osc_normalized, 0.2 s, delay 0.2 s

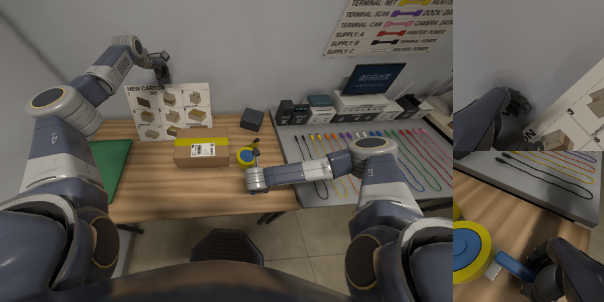R 395 -104 806, 27 38 -88, 15 -92 -35, 19, tips 15 31 123, 20 65 125, 4 65 125, -12 64 122, -28 64 109. L 771 343 1061, 9 1 -100, -100 2 -9, 57, tips 15 -11 124, 21 -82 125, 4 -83 125, -12 -83 122, -27 -85 109. Base. Head 3 56. Camera 106 5 1479, 55 3 -83, 6 -100 0

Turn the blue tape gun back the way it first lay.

[0.006, -0.019, -0.002, 0.005, 0.001, 0.043, 0.93, 0.000, 0.000, 0.000, 0.000, 0.000, 0.000, 0.000, 0.000, 0.000, 0.000, 0.000, 0.000, 0.000, -0.006, 0.000, 0.000, 0.000, 0.000, 0.000, 0.000, 0.000, -0.19, 0.000, 0.000, 0.000, 0.000, 0.000, 0.000, 0.000, 0.000, 0.000, 0.000, 0.000, 0.000, 0.000, 0.000, 0.000, 0.000, 0.000, 0.000, 0.000, 0.000]
